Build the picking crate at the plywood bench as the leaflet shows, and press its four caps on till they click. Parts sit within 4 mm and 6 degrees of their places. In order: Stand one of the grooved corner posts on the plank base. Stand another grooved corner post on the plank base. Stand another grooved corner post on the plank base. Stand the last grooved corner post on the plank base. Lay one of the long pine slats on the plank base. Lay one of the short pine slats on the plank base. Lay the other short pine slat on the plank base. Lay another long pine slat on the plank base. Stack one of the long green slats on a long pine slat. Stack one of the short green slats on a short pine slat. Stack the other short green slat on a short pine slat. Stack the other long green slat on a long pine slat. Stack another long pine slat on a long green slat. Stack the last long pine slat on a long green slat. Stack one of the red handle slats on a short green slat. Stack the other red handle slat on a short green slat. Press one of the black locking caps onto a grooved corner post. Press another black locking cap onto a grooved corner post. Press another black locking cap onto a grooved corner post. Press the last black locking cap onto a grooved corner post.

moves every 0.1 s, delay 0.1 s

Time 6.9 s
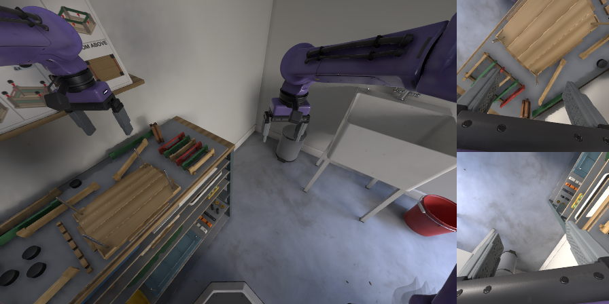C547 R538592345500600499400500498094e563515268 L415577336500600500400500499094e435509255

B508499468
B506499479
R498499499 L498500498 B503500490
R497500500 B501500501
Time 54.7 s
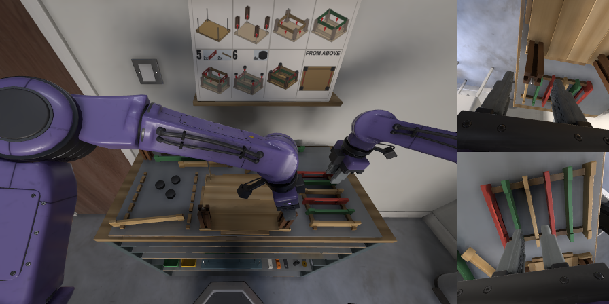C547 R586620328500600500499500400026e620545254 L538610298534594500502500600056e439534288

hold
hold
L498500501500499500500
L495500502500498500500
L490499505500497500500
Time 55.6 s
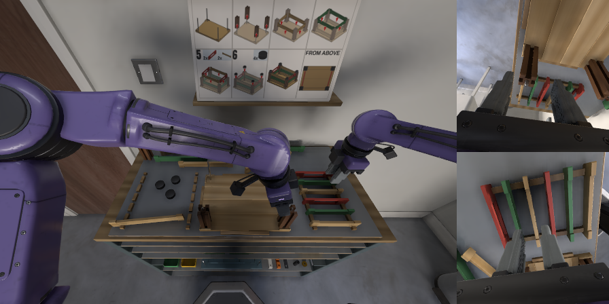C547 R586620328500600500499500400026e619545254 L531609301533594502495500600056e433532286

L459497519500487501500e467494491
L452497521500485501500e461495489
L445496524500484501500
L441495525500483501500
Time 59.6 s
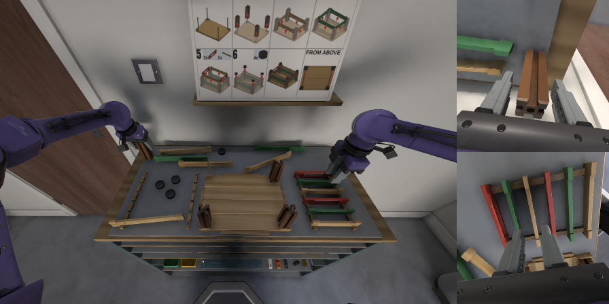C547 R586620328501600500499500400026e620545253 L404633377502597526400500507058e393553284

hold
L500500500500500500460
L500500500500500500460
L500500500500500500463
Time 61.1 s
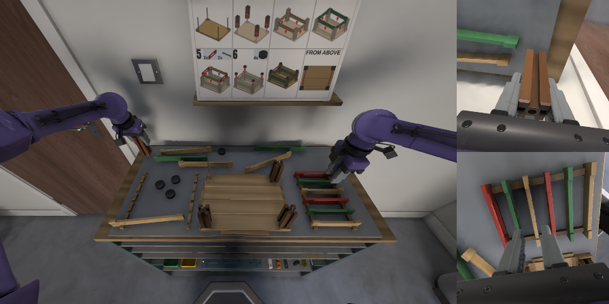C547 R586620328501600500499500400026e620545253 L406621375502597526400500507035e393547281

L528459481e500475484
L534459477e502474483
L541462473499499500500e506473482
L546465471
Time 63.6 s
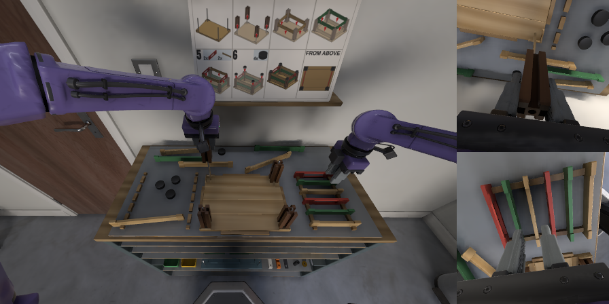C547 R586620328500600500499500400026e620545254 L478599345499597526400499502035e424519272

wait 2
L500500500500499500500
L500501501
L500502501
L500503501500499500500
L500504500
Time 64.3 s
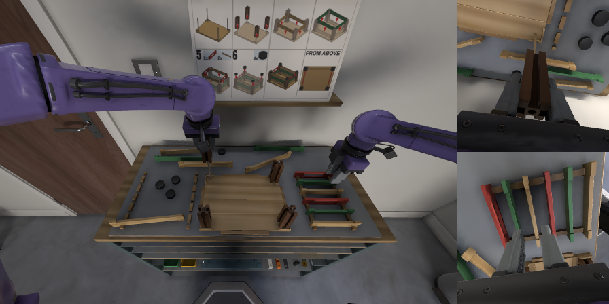C547 R586620328500600500499500400026e620545254 L478599345499597526400499501035e425519273

L500505500
L500505499
L500505499
L500505500
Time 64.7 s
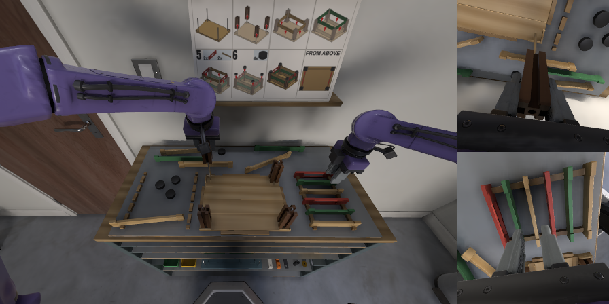C547 R586620328500600500499500400026e620545254 L478601345499597526400499501035e425520273

L500506500
hold
hold
hold
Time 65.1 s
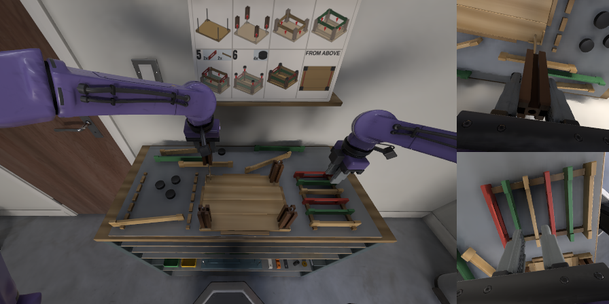C547 R586620328500600500499500400026e620545253 L478603345499597526400499501035e426520273

hold
L500502500
L500505500
L500510500e499504505
L500514500
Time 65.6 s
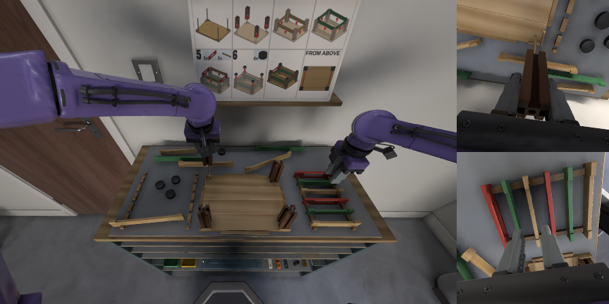C547 R586620328500600500499500400026e620545254 L479604345499597526400499501035e426520274

L500520501
L499524501
L500528500
L500530500
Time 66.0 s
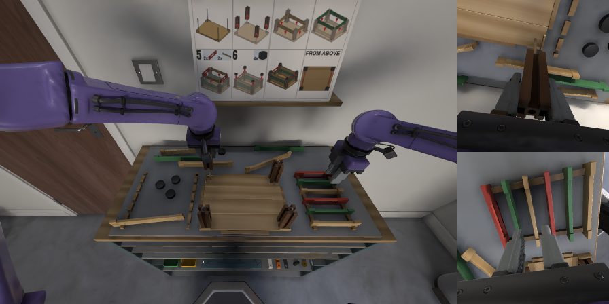C547 R586620328501600500499500400026e620545254 L479612345499597526400499501035e427522277

L501531499
L501531499e506510511
L501528499
L501525500
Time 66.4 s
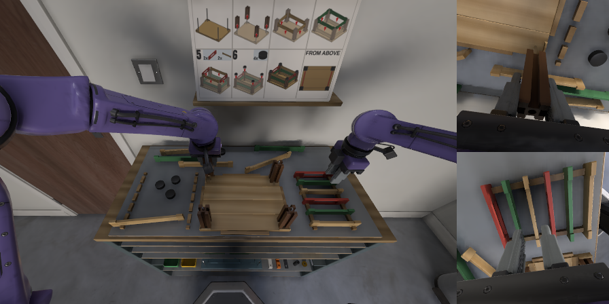C547 R586620328501600500499500400026e620545253 L479623345499597526400499501035e429525280

L501519500
L500515500
L500511500
L500509500
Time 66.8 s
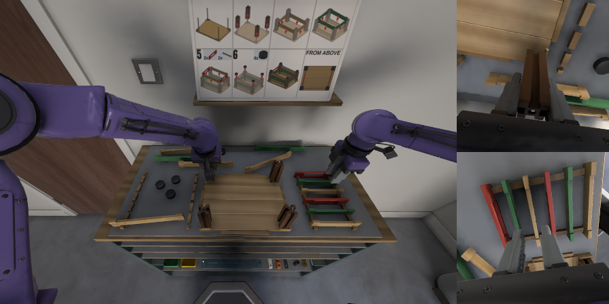C547 R586620328501600500499500400026e620545253 L479628345499597526400499501035e431527282

L500507500
L500506500
hold
hold
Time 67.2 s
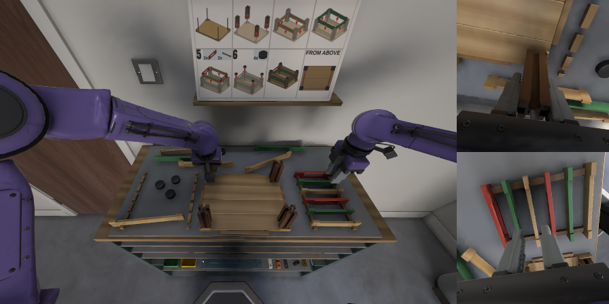C547 R586620328501600500499500400026e620545254 L479630345499597526400499501035e432527283

hold
L500500500500500500520
hold
hold
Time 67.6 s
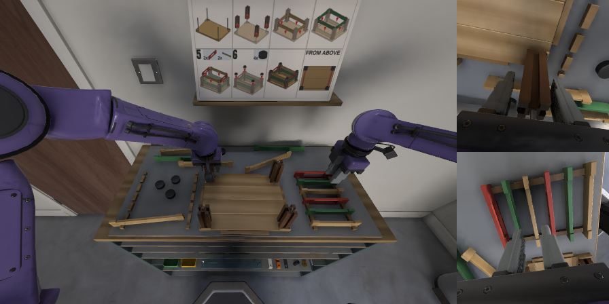C547 R586620328500600500499500400026e620545253 L479630345499597526400499501055e432527283

hold
L499498499
L499495498
L499488497
L499481495
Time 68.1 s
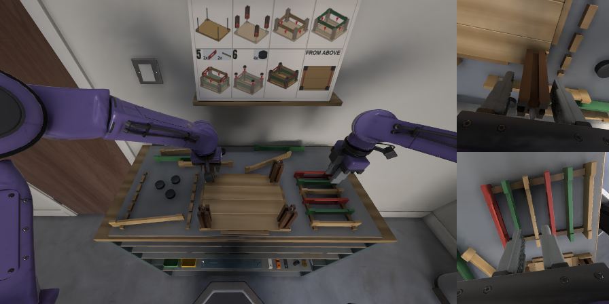C547 R586620328500600500499500400026e620545253 L479629344499597526400499501055e431527282

L500472493e490489488
L500464491e488486485
L501462491e488487484
L501465492
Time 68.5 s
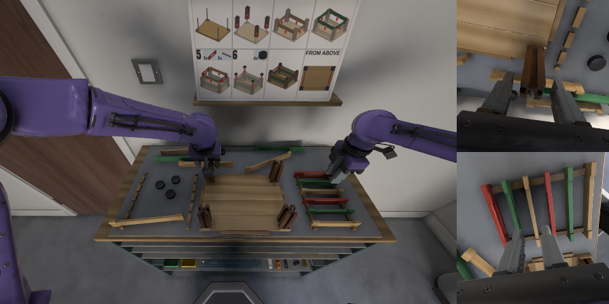C547 R586620328500600500499500400026e620545254 L479618342499597526400499501055e428523277

L501472493
L501480495
L500488497
hold
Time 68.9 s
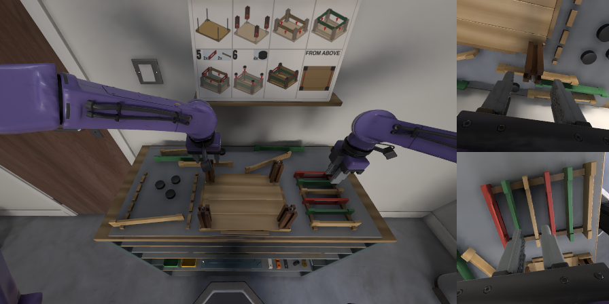C547 R586620328500600500499500400026e620545254 L479610340499597526400499501055e426520273

hold
L500499500
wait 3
L499500499500501500500
L497500498500503500500
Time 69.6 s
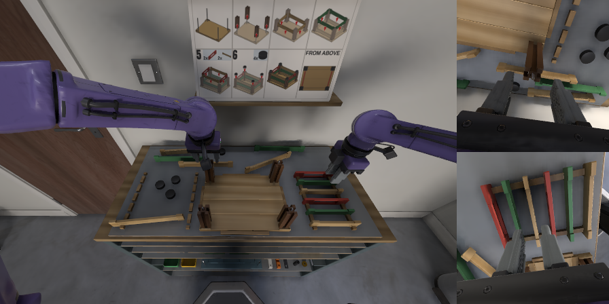C547 R586620328500600500499500400026e620545254 L479610340499597526400499501055e426520273

L495500496499504500500
L493500494499506500503
L490499492499508500500
L488499491498511500493
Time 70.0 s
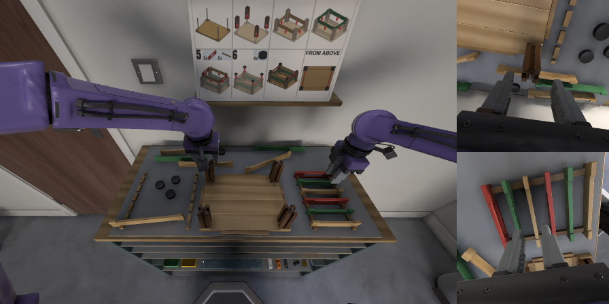C547 R586620328500600500499500400026e620545253 L477610339500597525400499506058e422520272

L485499488498513500500
L484500487497515500500
L481501485497517501500e467509495
L479502483497519501496
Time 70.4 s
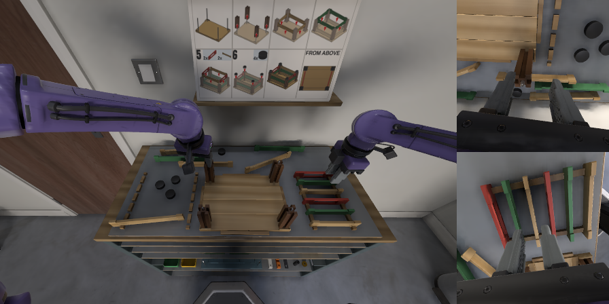C547 R586620328500600500499500400026e620545254 L472609335504597522402499521051e413521270

L477502482497520501500
L476502482496521501500
L475502483496521502500
L475501483496521502495
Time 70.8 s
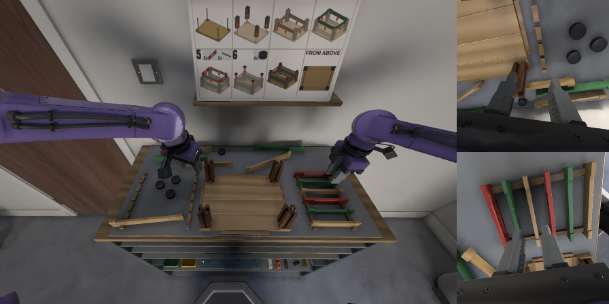C547 R586620328500600500499500400026e620545253 L465610329508598517410500544047e401526267

L475501483497521502500
L476502483497521502500
L476503482497521503500e472517489
L476503482497521503496
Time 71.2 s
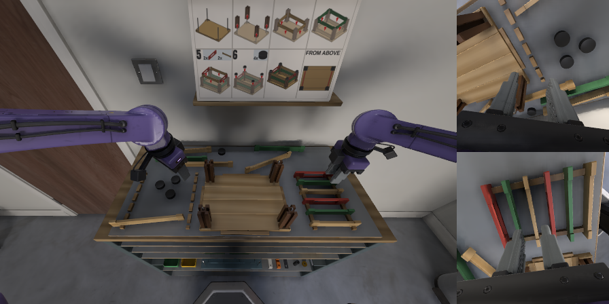C547 R586620328500600500499500400026e620545253 L457610323509599512423500564042e391531263

L476503482497521503500
L476503482497520503500
L475505482497520503500
L475506482497520503495
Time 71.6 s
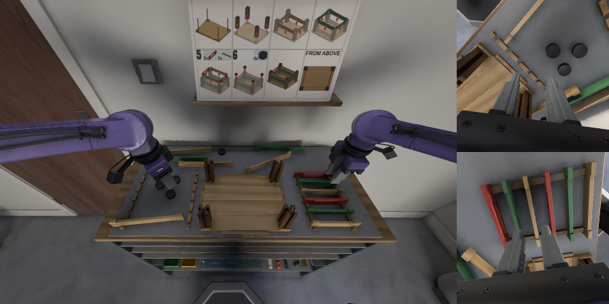C547 R586620328500600500499500400026e620545253 L449612317509599507441500581038e382537259

L475507483498520503500
L476508483498519504500
L478509484498518504500
L481510485498516503500e485520489
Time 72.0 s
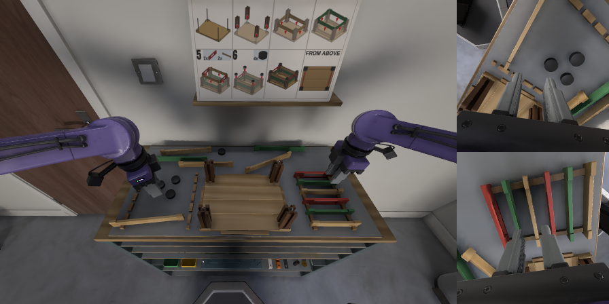C547 R586620328500600500499500400026e620545254 L440614311506600503461500592033e376543253

L483512486499514503500
L485514487499512503496
L486519486499511503500
L486525486499511502500
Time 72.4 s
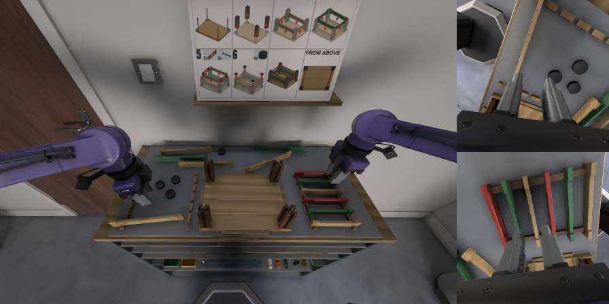C547 R586620328500600500499500400026e620545253 L434619306503600500478500598029e371549250

L487531486500510502500
L488535487500509502500
L491536490500507502500
L494534493500505501503
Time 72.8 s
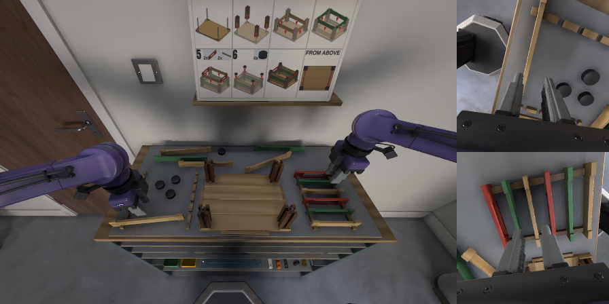C547 R586620328500600500499500400026e620545254 L430628302501600500488500599029e368557248

L497530496
L499528498500501501496
L500525499e501505509
L501522499
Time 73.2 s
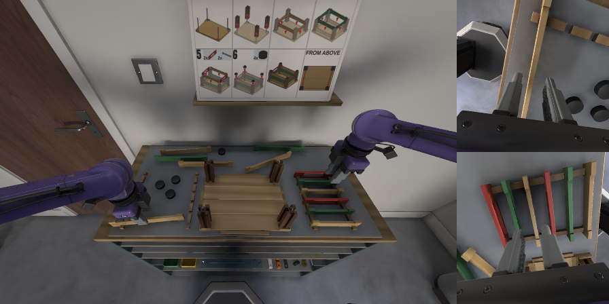C547 R586620328500600500499500400026e620545253 L429639301500600500492500600028e368559250

L500517499
L500512499
hold
hold
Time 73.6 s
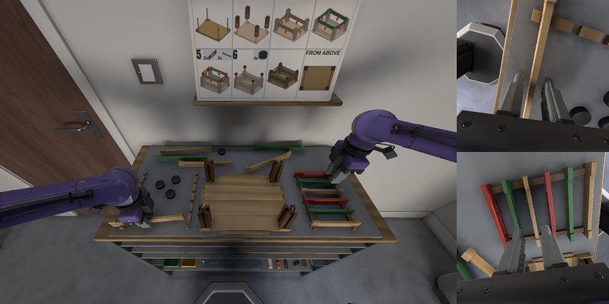C547 R586620328501600500499500400026e620545253 L429645301500600500492500600028e368560251

hold
hold
L500500500500500500471
hold
hold
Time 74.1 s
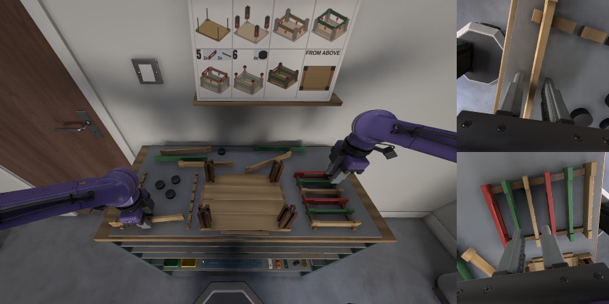C547 R586620328500600500499500400026e620545254 L429645300500600500492500600007e368560251

hold
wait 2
L500497500
L500493500
L500486500
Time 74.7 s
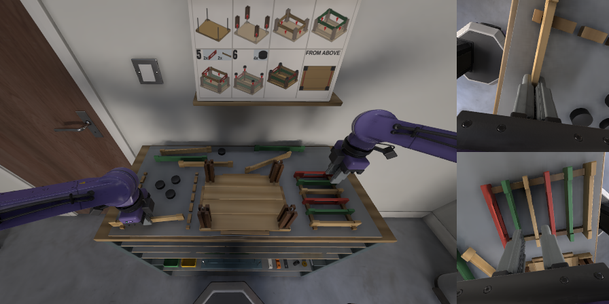C547 R586620328501600500499500400026e620545253 L429644300500600500491500600007e368560251

L500479500
L500471500500500500500
L500464500
L500456500e498496488
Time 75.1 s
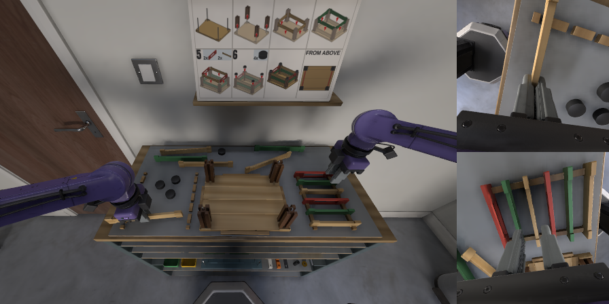C547 R586620328500600500499500400026e620545253 L429634301500600500491500600007e367559248

L501449500e498499490
L503447500e499499495
L507449500e502491500
L514456500
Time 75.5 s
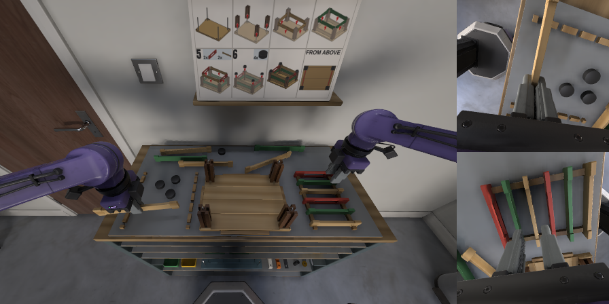C547 R586620328501600500499500400026e620545254 L430618301500600500491500600007e367558245

L521464500500501500500e511474512
L530473499e515472518
L538480499500502500500e519470523
L546488498e527466528
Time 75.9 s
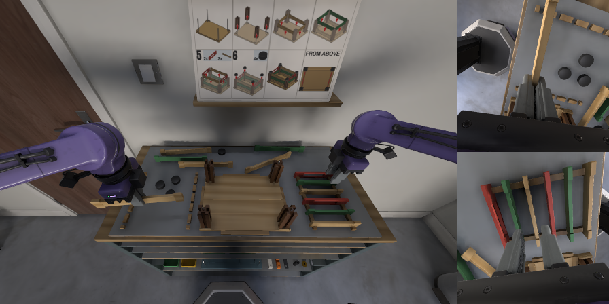C547 R586620328501600500499500400026e620545254 L440608300499600500493500600007e372549251

L553493499499502499500e534464532
L560497498500502499500e541464536
L565500498500502499500e547467538
L568501498500503499500e554467536
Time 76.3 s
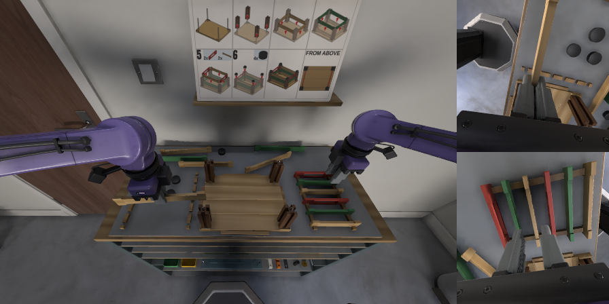C547 R586620328501600500499500400026e620545254 L460606300498600500495500600007e385536262

L570502498
L570501499500503499500
L570502499
L567501498500503499500
